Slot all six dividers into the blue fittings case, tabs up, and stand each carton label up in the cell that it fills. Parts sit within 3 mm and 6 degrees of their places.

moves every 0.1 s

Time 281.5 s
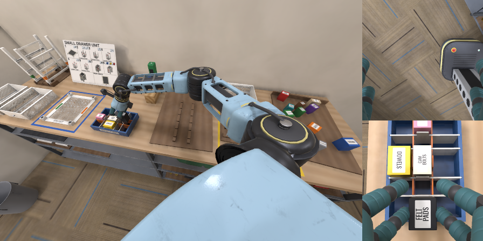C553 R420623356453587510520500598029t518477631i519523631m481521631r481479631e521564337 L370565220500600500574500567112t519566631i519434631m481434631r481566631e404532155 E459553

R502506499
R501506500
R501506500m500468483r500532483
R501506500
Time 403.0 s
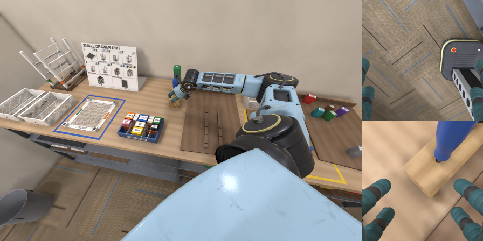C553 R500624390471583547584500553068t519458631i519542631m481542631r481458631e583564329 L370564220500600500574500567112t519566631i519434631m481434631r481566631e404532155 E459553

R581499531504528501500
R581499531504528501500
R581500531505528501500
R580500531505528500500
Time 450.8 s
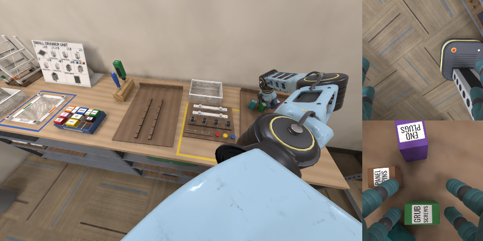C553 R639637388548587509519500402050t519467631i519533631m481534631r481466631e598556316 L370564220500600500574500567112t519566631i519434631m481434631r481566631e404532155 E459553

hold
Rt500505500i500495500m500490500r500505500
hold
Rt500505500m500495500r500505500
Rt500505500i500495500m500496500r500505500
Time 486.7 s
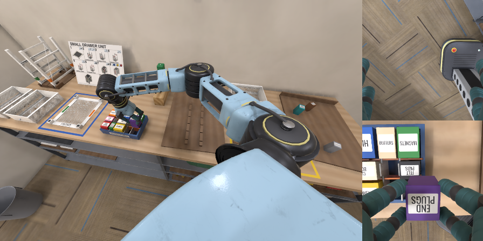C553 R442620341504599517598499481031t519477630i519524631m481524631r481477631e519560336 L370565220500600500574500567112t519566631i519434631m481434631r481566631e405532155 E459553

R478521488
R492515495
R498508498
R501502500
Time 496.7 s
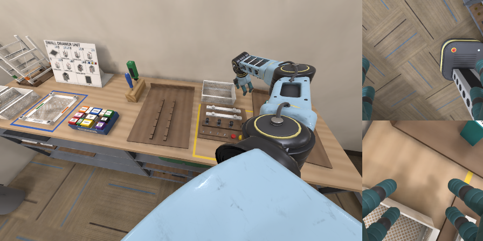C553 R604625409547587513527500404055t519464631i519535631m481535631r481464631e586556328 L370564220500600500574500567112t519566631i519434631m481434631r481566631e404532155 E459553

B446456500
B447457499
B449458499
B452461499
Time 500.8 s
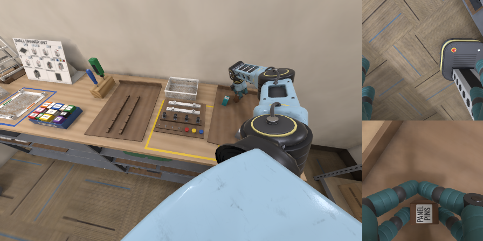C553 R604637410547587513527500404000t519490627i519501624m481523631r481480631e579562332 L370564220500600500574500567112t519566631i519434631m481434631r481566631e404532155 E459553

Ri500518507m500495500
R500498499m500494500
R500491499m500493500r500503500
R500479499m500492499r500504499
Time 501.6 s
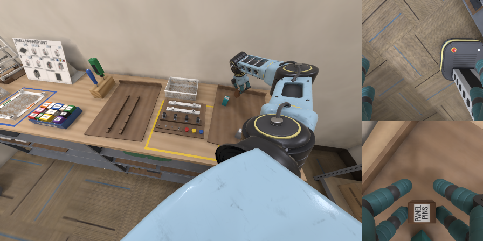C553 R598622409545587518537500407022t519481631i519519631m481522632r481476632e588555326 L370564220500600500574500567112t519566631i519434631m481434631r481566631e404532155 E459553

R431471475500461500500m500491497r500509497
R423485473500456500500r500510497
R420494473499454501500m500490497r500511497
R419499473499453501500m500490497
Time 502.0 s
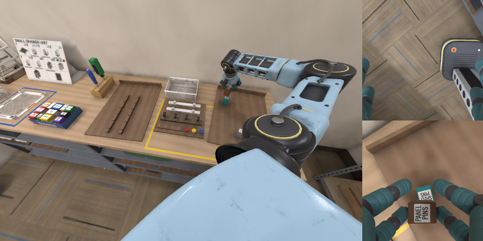C553 R574614402533587538576500435022t519481631i519519631m481522632r481477632e597550318 L370564220500600500574500567112t519566631i519434631m481434631r481566631e404532155 E459553

R419500472499453501500r500512497
R419500472499453501500m500489496
R418500472499453501500r500513496
R418500473499453501500m500488496r500514496
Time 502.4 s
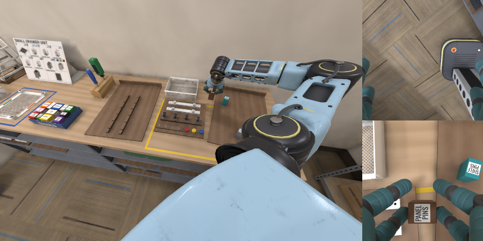C553 R546614393509587548599499483022t519481631i519519631m481522632r481477632e597549317 L370564220500600500574500567112t519566631i519434631m481434631r481566631e404532155 E459553

R419501473499452501500
R419500474499452501500m500487496r500515496
R419500474500452501500
R419500474500452501500r500516495
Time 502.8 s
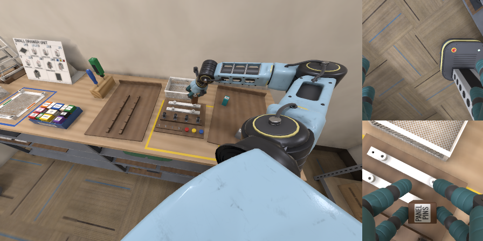C553 R518615384483588545593499537022t519481631i519519631m481522632r481478632e593551322 L370564220500600500574500567112t519566631i519434631m481434631r481566631e404532155 E459553

R419500475500453501500m500486495
R418500475499453501500r500517495e464513529
R419499475499453501500m500485495
R420498476500454501500r500518494
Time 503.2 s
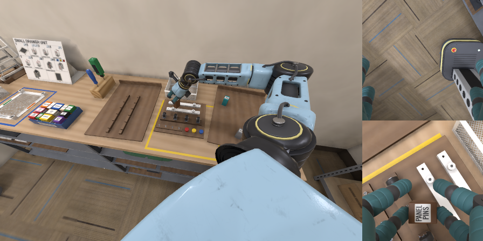C553 R494615377464588531565500576022t519481631i519519631m481522632r481478632e582556331 L370564220500600500574500567112t519566631i519434631m481434631r481566631e404532155 E459553

R430499479500459501500m500484494
R444499483500467502500m500483494r500518494
R463500488500478502500r500519493
R481500492m500482494
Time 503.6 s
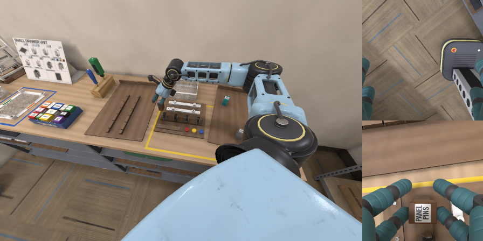C553 R470615369453588511523500597022t519481631i519519631m481522631r481478632e568559338 L370564220500600500574500567112t519566631i519434631m481434631r481566631e404532155 E459553

R493500496r500520493
Rm500481494
hold
Rm500480493r500521492
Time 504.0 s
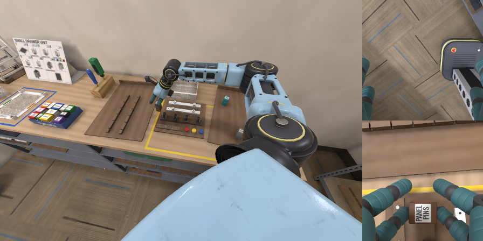C553 R468615368452587509520500598022t519481631i519519631m481522632r481478632e567560338 L370564220500600500574500567112t519566631i519434631m481434631r481566631e404532155 E459553

hold
Rm500479493
R502499500r500522492
Rm500478492
hold
Rr500523491
Rm500477491
hold
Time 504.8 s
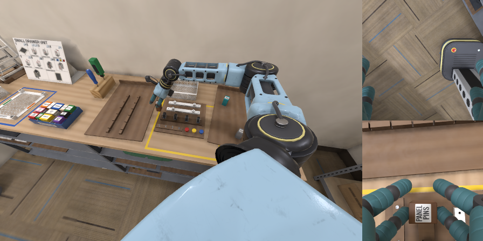C553 R468615369452587509520500598022t519481631i519519631m481522632r481479632e567560338 L370564220500600500574500567112t519566631i519434631m481434631r481566631e404532155 E459553

Rm500476491r500524490
hold
Rm500475491 B503503500
Rr500525490 B509507500
Rm500474490 B516512500
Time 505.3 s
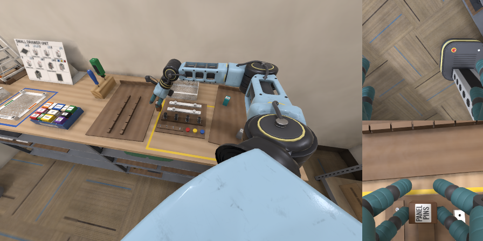C553 R468615369452587509520500598022t519481631i519519631m481522632r481479631e565560338 L370564220500600500574500567112t519566631i519434631m481434631r481566631e403532155 E458553

B522517500
B527522499
Rm500473489r500526489 B533527499
B538531500
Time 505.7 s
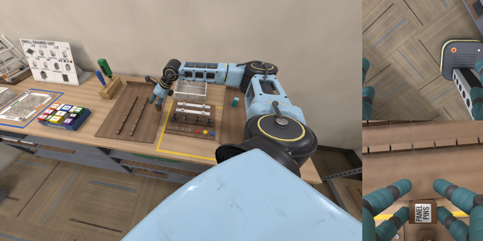C553 R468615369452587509520500598022t519481631i519519631m481522632r481479631e568560338 L370564220500600500574500567112t519566631i519434631m481434631r481566631e406532155 E458553

Rm500472489r500527489 B542534500
B546537499
Rm500472488 B550540499
Rm500471488r500528488 B553542499
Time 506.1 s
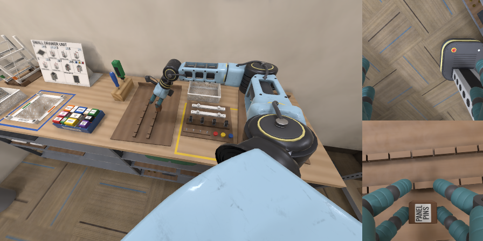C553 R468615369452587509520500598022t519481631i519519631m481522632r481479632e570560338 L370564220500600500574500567112t519566631i519434631m481434631r481566631e407532155 E459553

B554544499
Rm500471487 B555545500
Rm500470487 B556545500
Rr500529487 B555544499
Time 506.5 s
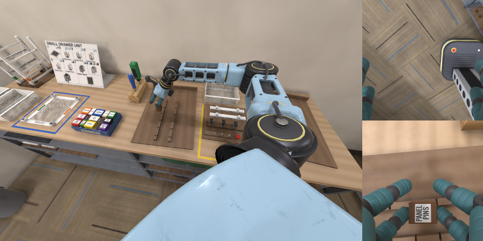C553 R468615369452587509520500598022t519481631i519519631m481522632r481479632e571560338 L370564220500600500574500567112t519566631i519434631m481434631r481566631e408532155 E459553

B554544499
Rm500469486r500530487 B552542499
B550540499
B547537500
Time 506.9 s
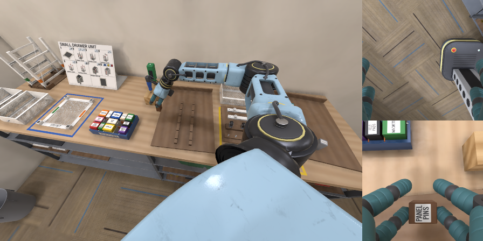C553 R469615368452587509520500598022t519481631i519519631m481522632r481479632e571560337 L370564220500600500574500567112t519566631i519434631m481434631r481566631e408532154 E459553

Rm500468485r500531486 B543535500
B538531499
B533527499
B527522500
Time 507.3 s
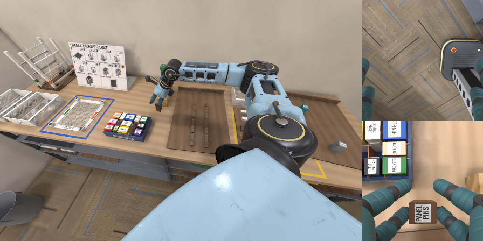C553 R469615368452587509520500598022t519481631i519519631m481521632r481479632e568560338 L371565220501600500574499567112t519566631i519434631m481434631r481566631e405532155 E459553

Rm500467484r500532485 B521517500
B515512500
B509507500
Rm500466483 B504503500
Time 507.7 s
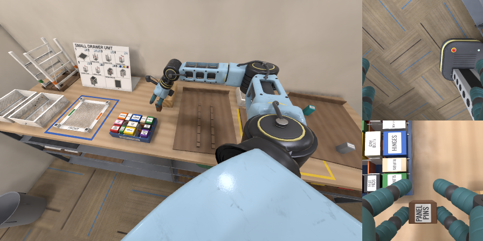C553 R469615368452587509520500598022t519481631i519519631m481521632r481479631e568560338 L371564220501600500574500567112t519566631i519434631m481434631r481566631e405532155 E459553

Rr500533484
hold
Rm500465482
Rr500534483
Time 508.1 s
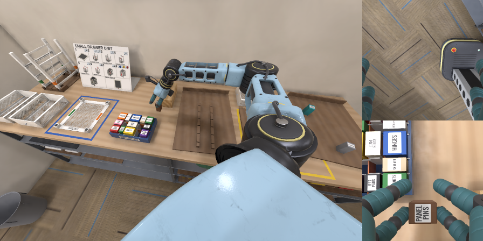C553 R468615369452587509520500598022t519481631i519519631m481521632r481479631e567560338 L370564220500600500574500567112t519566631i519434631m481434631r481566631e404532155 E459553

hold
hold
Rm500464481r500535483
hold
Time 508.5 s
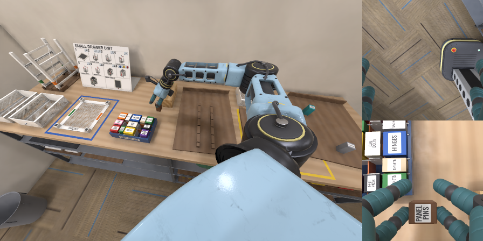C553 R468615369452587509520500598022t519481631i519519631m481521632r481479632e567560338 L370564220500600500574500567112t519566631i519434631m481434631r481566631e404532155 E459553

hold
Rr500536482
Rm500463480
hold
R497499498
R486499494r500537481
R471499489
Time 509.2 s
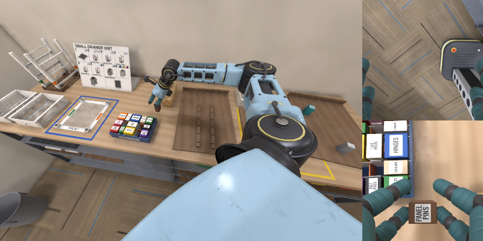C553 R466615368452587509520500598022t519481631i519519631m481521632r481479632e565560338 L370564220500600500574500567112t519566631i519434631m481434631r481566631e404532155 E459553

R451499481500499500500m500462479
R435499475
R425499471r500538480
R421500470501499500500
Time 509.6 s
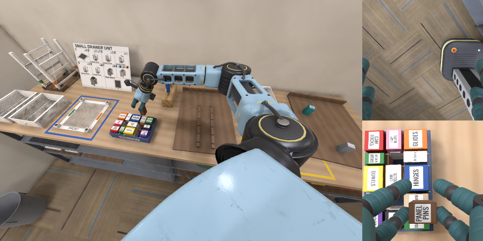C553 R447615361453588508519501598022t519481631i519519631m481521632r481479632e549563341 L370564220500600500574500567112t519566631i519434631m481434631r481566631e404532155 E459553

R423505470
R431511473
R450518480
R470520487
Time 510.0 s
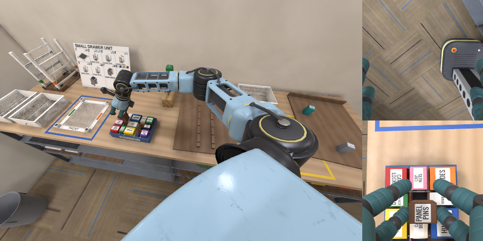C553 R423619352453588508518500598022t519481631i519519631m481521632r481479631e526565338 L371565220500600500574500567112t519566631i519434631m481434631r481566631e405532155 E459553

R487515494
Rr500538479
hold
hold
hold
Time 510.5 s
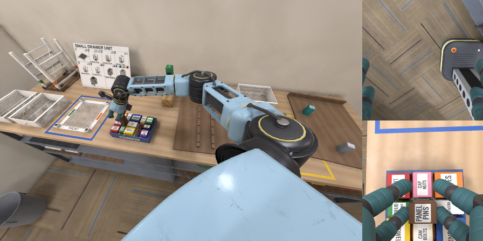C553 R420622351453588509518500598022t519481631i519519631m481521632r481479631e522567336 L370564220500600500574500567112t519566631i519434631m481434631r481566631e404532155 E459553

R502500499t500496500i500504500m500465481r500535481
R503502499501499500500m500466481r500534481
R504504499
R504505499m500467482r500533482
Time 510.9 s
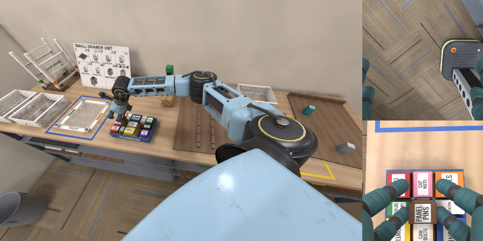C553 R420623351453588509517499598028t519478631i519522631m481521631r481479631e523567336 L370564220500600500574500567112t519566631i519434631m481434631r481566631e405532155 E459553

R503506500
R502506500
R501507500m500468483r500532483
R501507500
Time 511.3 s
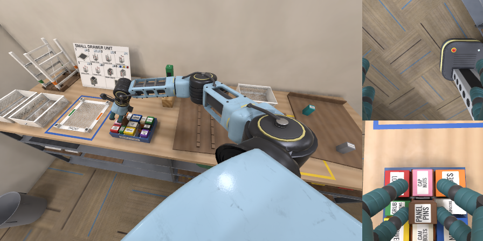C553 R421626350453588509517499599030t519477631i519523631m481521631r481479631e523568336 L370564220500600500574500567112t519566631i519434631m481434631r481566631e405532155 E459553

R502507500
R502506499r500531483
R502506499m500469483
R501506500m500469484r500531484
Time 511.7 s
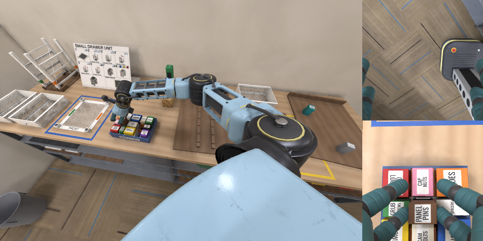C553 R421628350453588509517499599030t519477631i519523631m481521631r481479631e523569336 L370564220500600500574500567112t519566631i519434631m481434631r481566631e404532155 E459553

R501506500
R501507500
R501507500m500470485r500530485
R502507499
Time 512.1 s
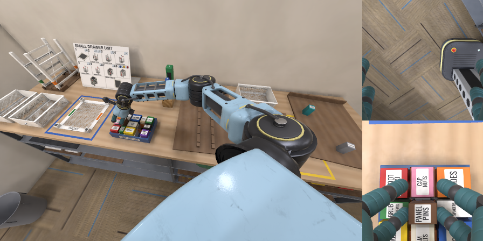C553 R421631351453588509517499599030t519477631i519523631m481521631r481479631e522570335 L370564220500600500574500567112t519566631i519434631m481434631r481566631e405532155 E459553

R502507499m500471485
R502506499
R501506500m500471486r500529486
R501505500
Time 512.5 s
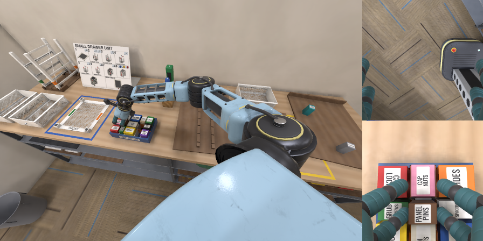C553 R421633350453588509517499599030t519477631i519523631m481521630r481479631e522571335 L370564220500600500574500567112t519566631i519434631m481434631r481566631e404532155 E459553

hold
R502501500m500472486
Rm500472487r500528487
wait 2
Rt500490500i500510500m500482491r500518491
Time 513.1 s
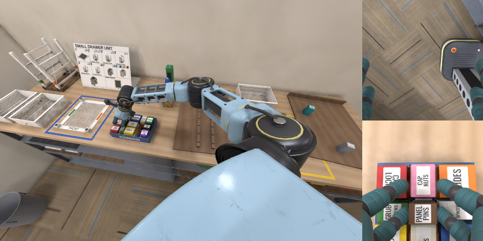C553 R421634350452588509517499599030t519477631i519523631m481522630r481479630e522572335 L370564220500600500574500567112t519566631i519434631m481434631r481566631e404532155 E459553

Rm500484492r500515492
Rt500491500i500509500m500486493r500513493
Rm500488495r500511495
Rm500490496r500509497
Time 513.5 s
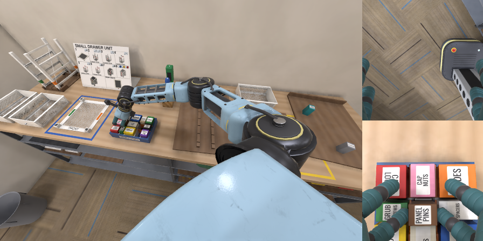C553 R421634350453588509517499599049t519467631i519532631m481522629r481478629e522572335 L370564220500600500574500567112t519566631i519434631m481434631r481566631e405532155 E459553

Rm500492497r500508498
Rm500494498r500505499
Rm500496499r500503499
Rm500498500r500501500
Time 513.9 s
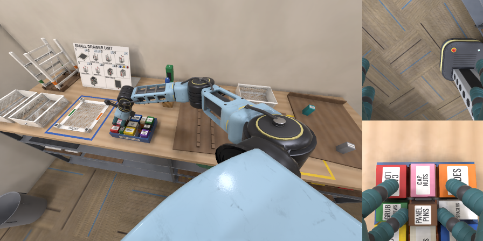C553 R421634350453588509517499599050t519467631i519533631m481523629r481477629e522572335 L370564220500600500574500567112t519566631i519434631m481434631r481566631e404532155 E459553

Rm500500501r500499501
Rm500502501r500498501
Rm500504501r500496502
R501500500m500505501r500494502
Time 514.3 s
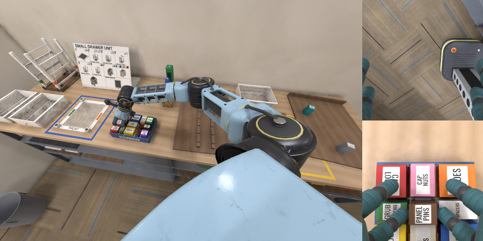C553 R421634350453588509517499599050t519467631i519533631m481525630r481476630e522572335 L370564220500600500574500567112t519566631i519434631m481434631r481566631e404532155 E459553

Rm500507501r500493502
Rm500507501r500491501
Rr500491501
Rr500490501
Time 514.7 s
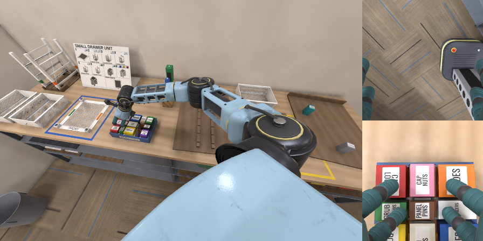C553 R421634351453588509517499599050t519467631i519533631m481532631r481472630e522572335 L370564220500600500574500567112t519566631i519434631m481434631r481566631e404532155 E459553

Rm500502500r500490501
Rr500491501
Rr500492501
Rr500493501
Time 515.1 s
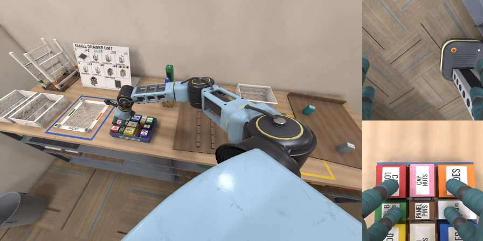C553 R421634351453588509517499599050t519467631i519533631m481533631r481466631e522572335 L370564220500600500574500567112t519566631i519434631m481434631r481566631e404532155 E459553

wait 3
R501500499
Rr500498500
Rr500499500
R501499500
R502495500r500501500
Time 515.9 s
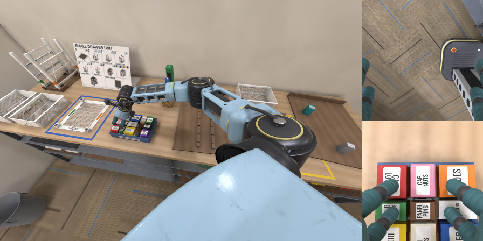C553 R421634350453588509517499599050t519467631i519533631m481534631r481463631e522572335 L370564220500600500574500567112t519566631i519434631m481434631r481566631e404532155 E459553

R502485501
R511478504r500503500
R532477512500502500500
R553482521500504499500
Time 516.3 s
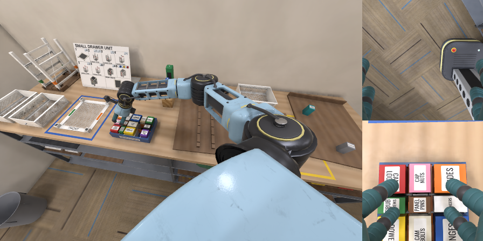C553 R424628352453588510518499598050t519467631i519533631m481534631r481465631e526569337 L371565220501600500574499567112t519566631i519434631m481434631r481566631e405532155 E459553

R568489528499505499500
R574494531499506499500e564490508
R577498532499506499500e564489503
R577500532499506498500e562487498
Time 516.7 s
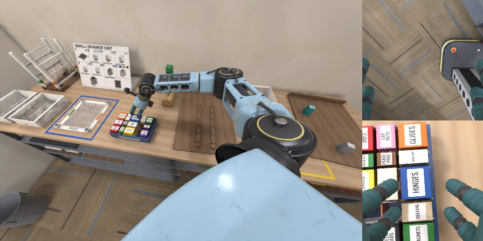C553 R447625362454588513524499597050t519467631i519533631m481534631r481466631e547566341 L370564220500600500574500567112t519566631i519434631m481434631r481566631e404532155 E459553

R577500531499506498500
R577500531499506498500
R577500532499506498500
R577500532499506499500
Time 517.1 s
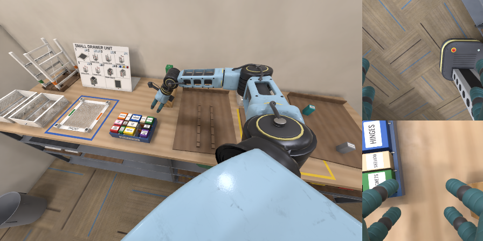C553 R473625373456589515531499595050t519467631i519533631m481534631r481466631e567562338 L370564220500600500574500567112t519566631i519434631m481434631r481566631e404532155 E459553

R577500532499506499500
R577500532499506499500
R576500532499506498500
R576500531499506498500
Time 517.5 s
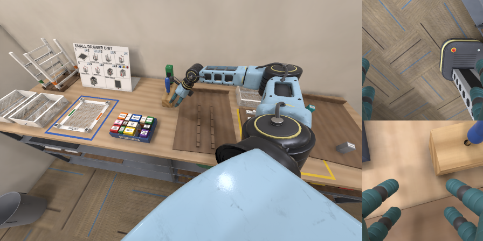C553 R498625384458589517537500593050t519467631i519533631m481534631r481466631e582558331 L370564220500600500574500567112t519566631i519434631m481434631r481566631e404532155 E459553

R575499531500506498500
R575499531500507499500
R575499531500507499500
R575499531499506499500
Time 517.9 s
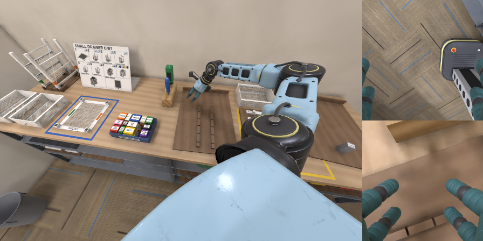C553 R524625395460590520544500590050t519467631i519533631m481534631r481466631e589554326 L370564220500600500574500567112t519566631i519434631m481434631r481566631e404532155 E459553

R573499530499506498500
R566500527499505498500
R552500521500505499500
R536500514
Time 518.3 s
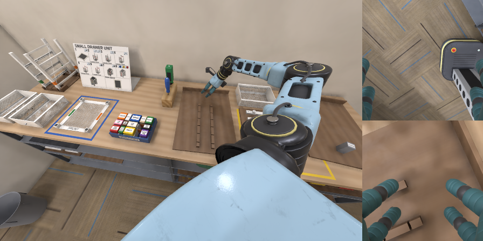C553 R546625405463590521550501587050t519467631i519533631m481534631r481466631e591554324 L370564220500600500574500567112t519566631i519434631m481434631r481566631e404532155 E459553

R520500507
hold
hold
hold
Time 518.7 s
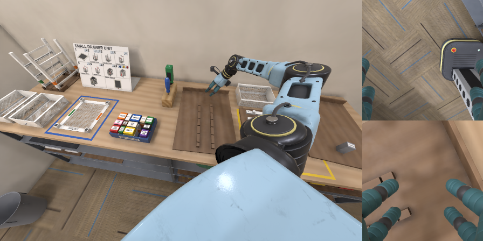C553 R551625407463590521551500586050t519467631i519533631m481534631r481466631e591554324 L370564220500600500574500567112t519566631i519434631m481434631r481566631e404532155 E459553

hold
hold
hold
R499499498
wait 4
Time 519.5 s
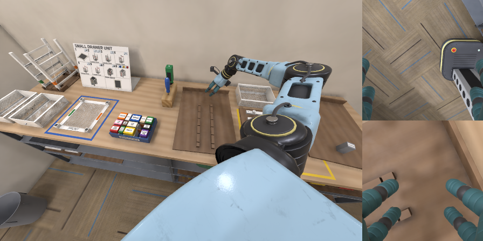C553 R551625407463590522551500586050t519467631i519533631m481534631r481466631e591554324 L370564220500600500574500567112t519566631i519434631m481434631r481566631e404532155 E459553

B498498500
B494495500
B488490500
B482486500
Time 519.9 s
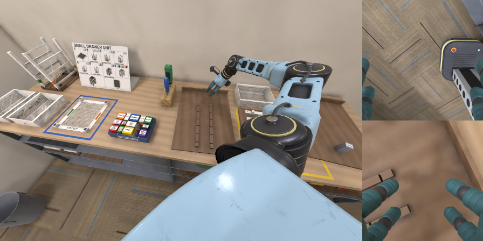C553 R551625407464591522551500586050t519467631i519533631m481534631r481466631e592553324 L371565220501600500574499567112t519566631i519434631m481434631r481566631e405532155 E459553

R503500499500500500500 B477481501
B472477501
R501500500 B467473501
B463470500
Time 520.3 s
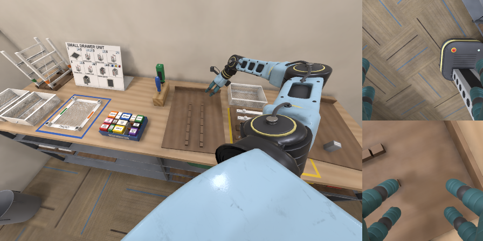C553 R551625407464591522551500586050t519467631i519533631m481534631r481466631e591554324 L370564220500600500574500567112t519566631i519434631m481434631r481566631e405532155 E459553

B459466501
B455463501
B452461501
B449459501
